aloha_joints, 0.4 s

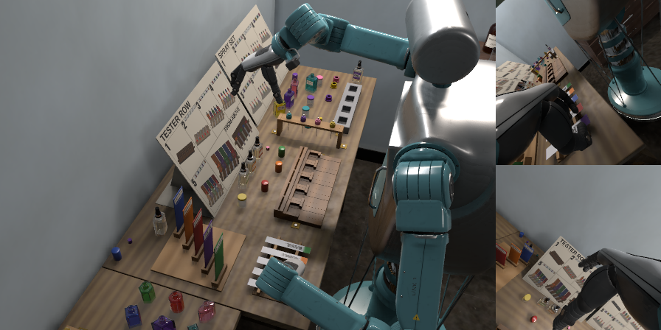R joints 101 6 -62 98 56 -115 76, 482 14 379, 0 0 -100, 100 0 0, 96, tips 15 -12 123, 21 106 124, 4 106 125. L joints -12 41 12 121 79 -91 -73, 282 300 29, 0 0 -100, -3 100 0, 12, tips 17 -28 107, 17 -66 107, 6 -44 74. Torso joints 294. Base. Camera 148 934 1030, 27 -69 -67, -93 -36 0
[-0.217, 0.711, 0.215, 2.112, 1.379, -1.583, -1.271, 0.12, 0.017, -0.028, 0.107, 0.017, -0.066, 0.107, 0.006, -0.044, 0.074, 1.757, 0.104, -1.075, 1.716, 0.984, -2.004, 1.326, 1.00, 0.015, -0.012, 0.123, 0.021, 0.106, 0.124, 0.004, 0.106, 0.125, 0.294, 0.000, 0.000, 0.000]

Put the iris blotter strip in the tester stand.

[-0.215, 0.693, 0.178, 2.070, 1.347, -1.551, -1.310, 0.13, 0.017, -0.027, 0.106, 0.017, -0.066, 0.108, 0.006, -0.044, 0.074, 1.758, 0.104, -1.075, 1.716, 0.984, -2.004, 1.326, 1.00, 0.015, -0.012, 0.123, 0.021, 0.106, 0.124, 0.004, 0.106, 0.125, 0.294, 0.000, 0.000, 0.000]
